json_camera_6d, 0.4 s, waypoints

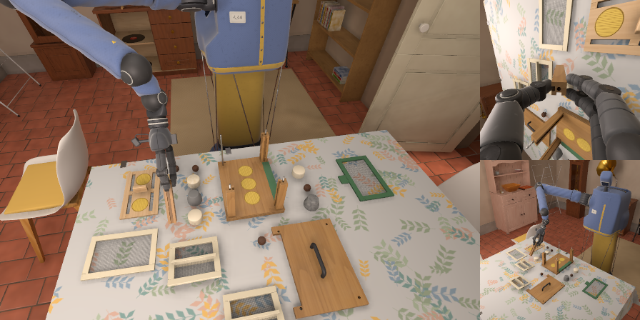R -235 73 805, 9 98 19, -14 -18 97, 21, tips 0 -23 176, 15 20 178, -15 20 178. Base. Camera 785, 0 -68 -73
{"arm": {"position": [-0.235, 0.073, 0.805], "rotation": [-0.986, 0.116, -0.117, -0.137, -0.179, 0.974], "gripper": 0.021, "thumb": [0.000, -0.023, 0.176], "index": [0.015, 0.020, 0.178], "middle": [-0.015, 0.020, 0.178]}, "base": [0.000, 0.000, 0.000]}

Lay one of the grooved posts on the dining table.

{"arm": {"position": [-0.241, 0.100, 0.826], "rotation": [-0.986, 0.119, -0.118, -0.136, -0.152, 0.979], "gripper": 0.006, "thumb": [0.000, -0.020, 0.175], "index": [0.015, 0.017, 0.177], "middle": [-0.015, 0.016, 0.177]}, "base": [0.000, 0.000, 0.000]}
